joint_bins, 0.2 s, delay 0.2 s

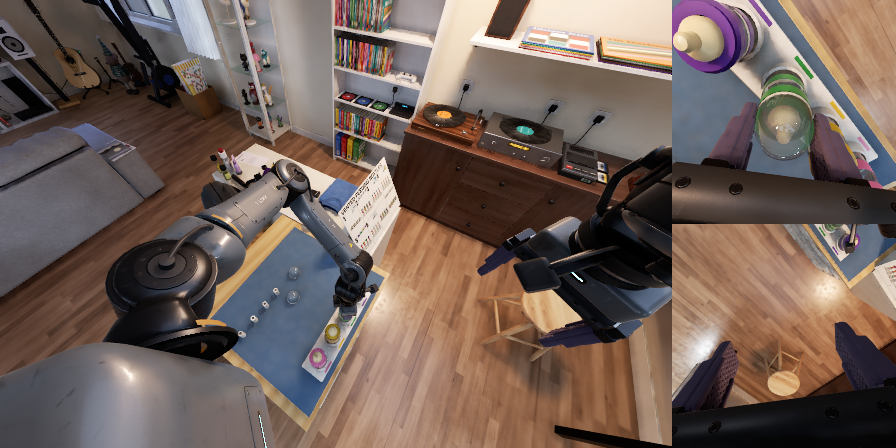R joints 150 -7 -130 86 -43 63 -172, 461 47 1424, 0 0 -100, 0 100 0, 94. L joints 64 51 -110 109 -56 -28 -56, 318 255 904, -1 0 -100, -32 -95 0, 52. Torso joints 771. Base. Camera 191 66 1735, 25 53 -81, 91 -42 0

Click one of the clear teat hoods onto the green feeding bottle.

128 128 128 128 128 128 128 255 128 128 128 128 128 128 128 205 128 128 128 128
